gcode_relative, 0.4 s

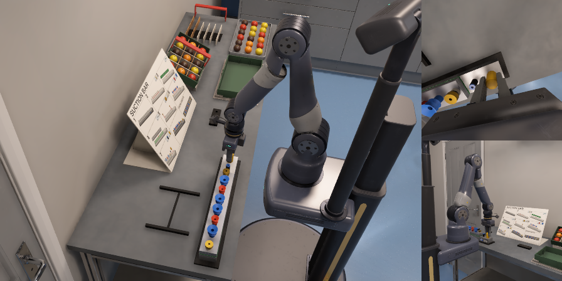R 321 -20 69, 1 0 -100, -7 -100 0, 24. Base. Camera 204 1053 1213, 13 -70 -71, -97 -22 5

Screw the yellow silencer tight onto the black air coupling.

G91 G1 X-0.2 Y0.5 Z-0.2 A-0.1 B0.0 C-19.5 S14.5
